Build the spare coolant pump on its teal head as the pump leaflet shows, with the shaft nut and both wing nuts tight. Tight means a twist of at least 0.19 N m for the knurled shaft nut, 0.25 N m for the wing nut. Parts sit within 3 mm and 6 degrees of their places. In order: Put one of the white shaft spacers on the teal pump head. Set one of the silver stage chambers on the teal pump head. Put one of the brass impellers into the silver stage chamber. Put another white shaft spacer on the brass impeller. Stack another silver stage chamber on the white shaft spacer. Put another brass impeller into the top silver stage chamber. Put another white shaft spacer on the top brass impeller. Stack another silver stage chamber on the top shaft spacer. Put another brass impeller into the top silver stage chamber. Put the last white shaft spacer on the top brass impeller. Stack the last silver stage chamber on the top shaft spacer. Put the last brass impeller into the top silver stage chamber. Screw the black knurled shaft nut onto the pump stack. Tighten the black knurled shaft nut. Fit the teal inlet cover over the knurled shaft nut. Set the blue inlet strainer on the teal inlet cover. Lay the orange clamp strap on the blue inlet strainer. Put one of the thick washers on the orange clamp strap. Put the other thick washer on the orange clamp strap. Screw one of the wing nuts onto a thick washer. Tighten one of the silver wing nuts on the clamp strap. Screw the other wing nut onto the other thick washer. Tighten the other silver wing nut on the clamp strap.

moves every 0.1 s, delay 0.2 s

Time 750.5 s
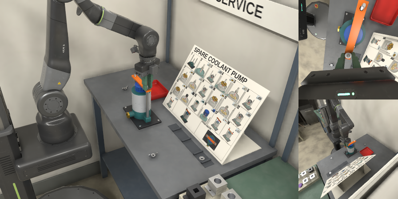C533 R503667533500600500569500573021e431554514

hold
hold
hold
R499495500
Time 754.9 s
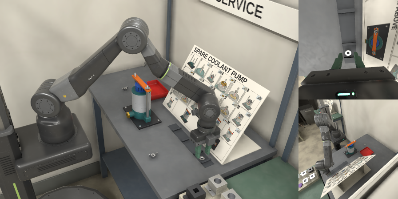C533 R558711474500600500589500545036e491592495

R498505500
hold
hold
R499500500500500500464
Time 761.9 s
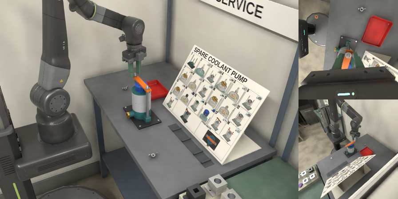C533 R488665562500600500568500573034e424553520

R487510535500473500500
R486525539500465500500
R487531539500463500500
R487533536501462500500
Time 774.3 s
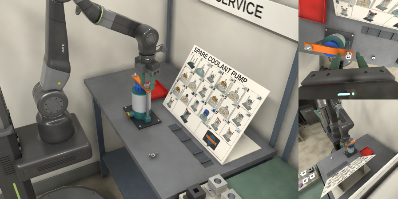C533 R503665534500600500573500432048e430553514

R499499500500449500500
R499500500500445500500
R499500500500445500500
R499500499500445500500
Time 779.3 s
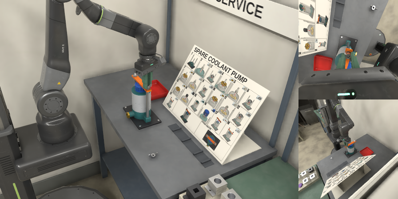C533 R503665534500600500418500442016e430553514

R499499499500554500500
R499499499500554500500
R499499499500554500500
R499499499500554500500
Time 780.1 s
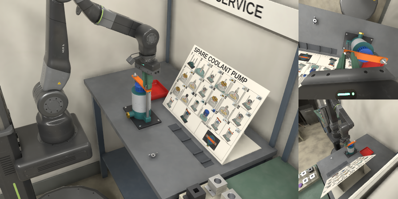C533 R503666534500600500447500584016e430554514

R499499499500554500500
R499499499500554500500
R499499499500554500500
R499499500500554500500
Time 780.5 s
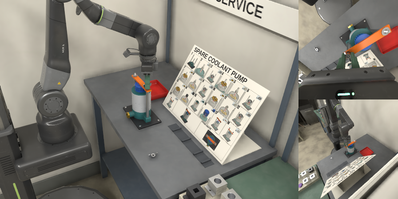C533 R503666533500600500525500597016e430554514

R499499500500554500500
R499499500500554500500
R499499500500554500500
R499499500500554500500
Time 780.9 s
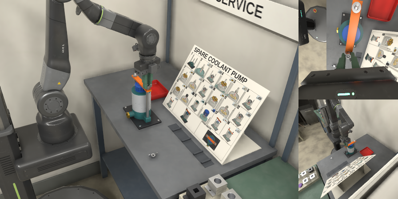C533 R503666533500600500587500549016e430554514

R499499500500554500500
R499499500500554500500
R499499500500550500500
R500499500500541500500
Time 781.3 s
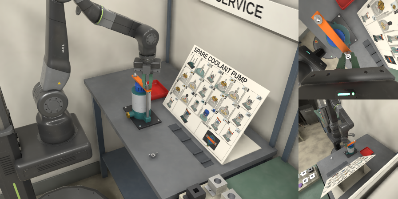C533 R503666533500600500595500470016e430554514

R500499500500527500500
R500499500500512500500
hold
hold
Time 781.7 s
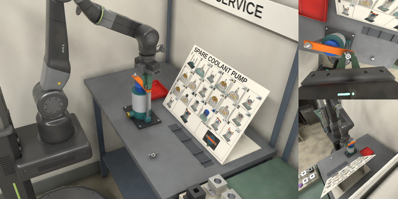C533 R503666533500600500568500427016e430554514

R500499500500500499532
hold
hold
hold
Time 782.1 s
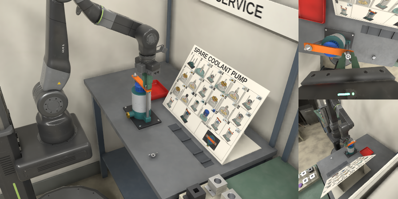C533 R503666533500600500568500426017e430554514

hold
hold
R499500499500498500500
R499500499500487500500
R499499500500473500500
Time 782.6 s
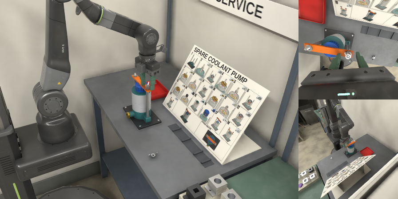C533 R503666533500600500568500427048e430553514

R499499500500461500500
R499499500500453500500
R499500499500449500500
R499500499500449500500
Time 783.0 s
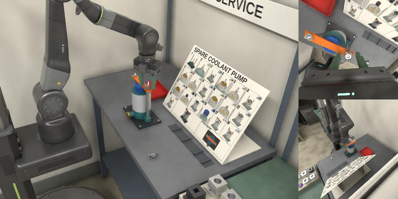C533 R503665533500600500593500464048e430553514

R499499499500449500500
R499499500500449500500
R500499500500449500500
R500500500500449500500
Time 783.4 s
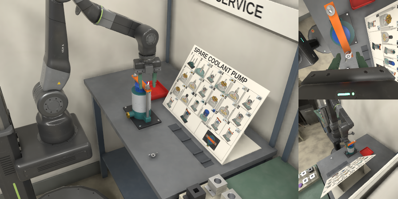C533 R503665533500600500592499539048e429553514

R500500500500449500500
R499499500499449500500
R499499500499449500500
R499500500500449500500
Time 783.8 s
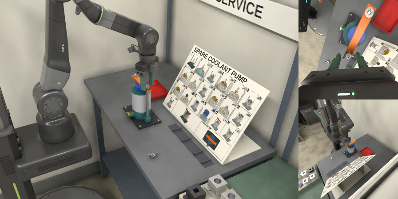C533 R503665533500600500539500592048e430553514

R500500499500449500500
R500500499500448500500
R499500500500448500500
R499499500500449500500
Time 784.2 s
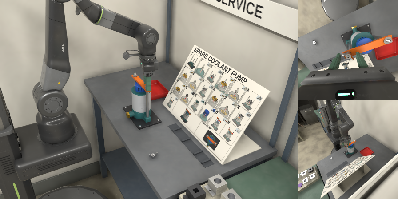C533 R503665533500600500464500593048e430553514

R499499500500449500500
R499500500500450500500
R500500500500457500500
R500500500500466500500
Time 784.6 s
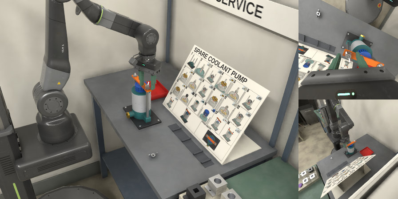C533 R503665533500600500409500541048e430553514

R499500500500481500500
R499499499
R499499499500499500500
hold
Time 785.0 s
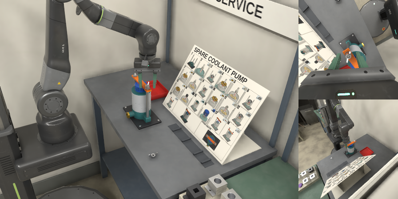C533 R503666534500600500400500501048e430553514

hold
R500500500500500499460
R500500500500500499460
R499499500500500500460
hold
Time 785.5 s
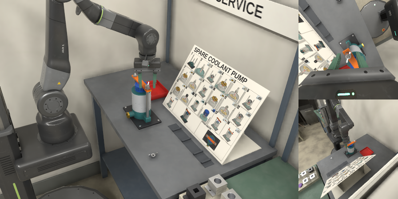C533 R503666533500600500400500501048e430553514

R499500500500500500470
hold
R499500500500503500500
R500500500500514500500
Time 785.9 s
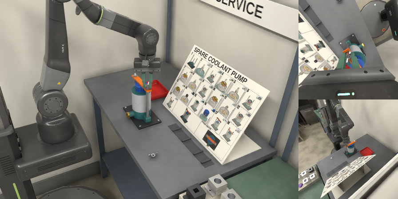C533 R503665534500600500400500501016e430553514

R500499500500527500500
R500499500500539500500
R500500500500547500500
R500499500500551500500
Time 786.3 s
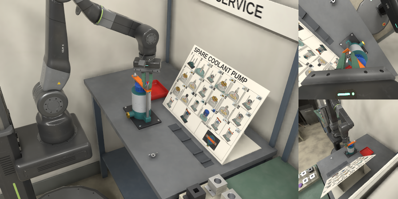C533 R503665534500600500404500529016e430553514

R500499500500552500500
R500499499500551500500
R500499499500551500500
R499499499500552500500
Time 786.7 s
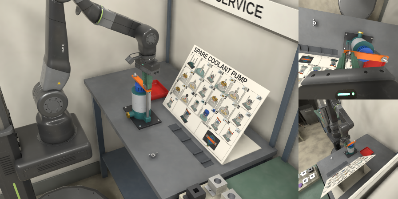C533 R503665534500600500451500587016e430553514

R499499499500552500500
R499499499500551500500
R499499499500551500500
R499499499500552500500
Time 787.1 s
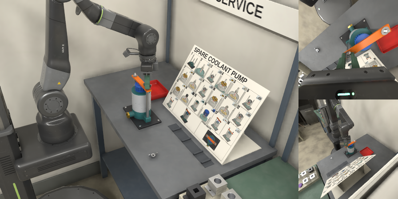C533 R503665534500600500525500597016e430553514

R499499499500552500500
R499499499500551500500
R499499499500551500500
R499499499500552500500
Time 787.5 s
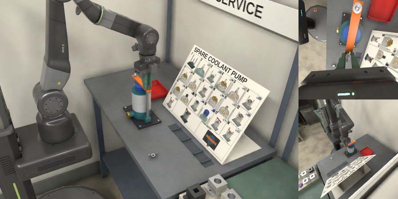C533 R503666534500600500586500551016e430553514

R499499499500552500500
R499499499500551500500
R499499499500550500500
R498499499500544500500
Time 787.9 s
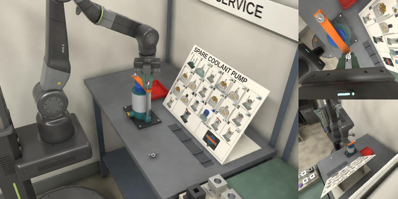C533 R503666534500600500597500477016e430553514

R498499499500534500500
R498499499500519500500
R498499499500507500500
hold
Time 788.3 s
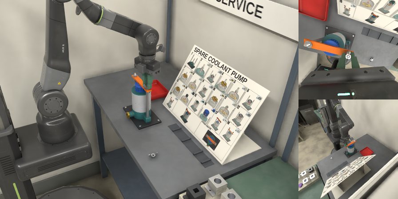C533 R503666534500600500568500427016e430553514

hold
R498499499500499500532
hold
hold
hold
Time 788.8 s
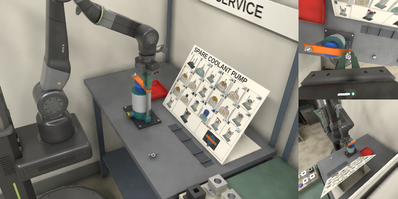C533 R503666534500600500566500425016e430553514

hold
hold
R499500500500498500500
R499500500500486500500
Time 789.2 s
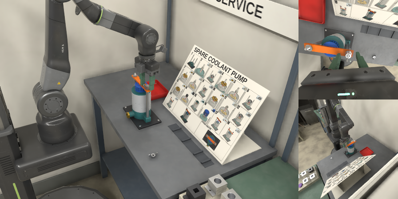C533 R502665533500600500566500425048e429553514

R499500500500473500500
R500499499500459500500
R500499499500450500500
R500500500500446500500
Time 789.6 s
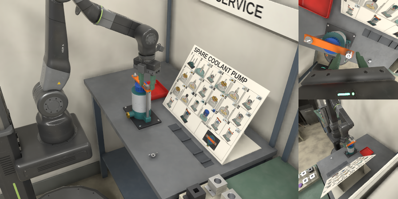C533 R502665533500600500589500455048e429553514

R500500501500445500500
R500500500500445500500
R499499500500445500500
R499499499500445500500
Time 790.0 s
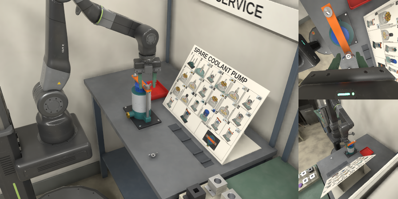C533 R503666533500600500594500535048e430553514

R499499499500445500500
R500499500500445500500
R500500500500445500500
R500500500500445500500
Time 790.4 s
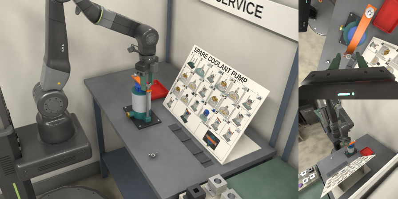C533 R503665533500600500538500593048e429553514

R499500500500445500500
R499499500500445500500
R499499499500445500500
R500500499500445500500
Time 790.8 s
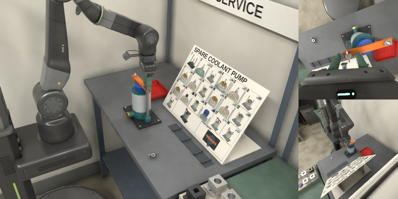C533 R503665534500600500457500590048e430553514

R500500499499445500500
R500500500499445499500
R499499500500445500500
R499499499500445500500
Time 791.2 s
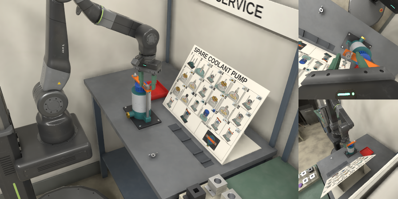C533 R503666533500600500404500529048e430554514

R500499499500445500500
R499499500500445500500
R499500500500445500500
R499500500500445500500
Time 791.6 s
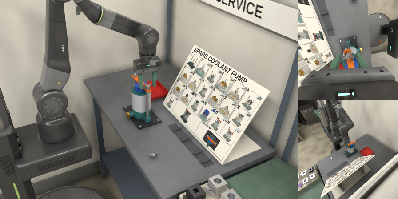C533 R503665533500600500414500449048e430553514

R499500500500447500500
R499499500500455500500
R499499500500465500500
R499499500500480500500
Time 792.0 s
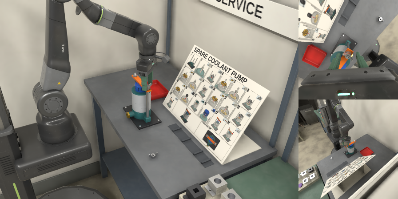C533 R503665533500600500473500404048e430553514

hold
hold
R500500500500500500460
R500500500500500500460
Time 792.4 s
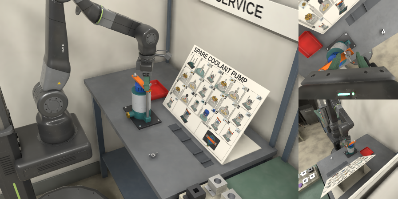C533 R503665533500600500491500400048e430553514

R499500499500500500460
R499499499
R499499500500500500475
hold
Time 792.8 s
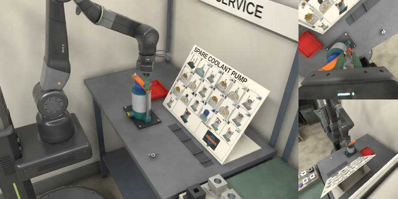C533 R503665534500600500491500400016e430553514

R499499499500503500500
R499499499500514500500
R499499499500527500500
R499499500500541500500
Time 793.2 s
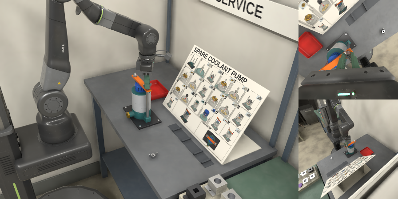C533 R503665534500600500482500402016e430553514

R499499500500551500500
R499499499500555499500
R499499499500555499500
R499499499500555500500
